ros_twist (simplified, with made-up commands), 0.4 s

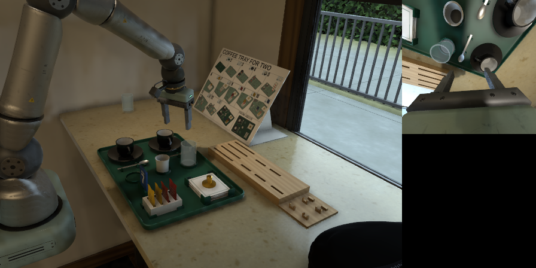R 509 67 121, 13 7 -99, -49 87 0, 72. Base. Camera 39 -835 566, 48 77 -43, 86 -51 3

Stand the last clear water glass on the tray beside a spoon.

twist: {linear: {x: -0.012, y: 0.270, z: 0.001}, angular: {x: -0.03, y: 0.08, z: 0.00}}
gripper: {position: 0.072}
cmd_vel: {linear: {x: 0.000, y: 0.000}, angular: {z: 0.000}}
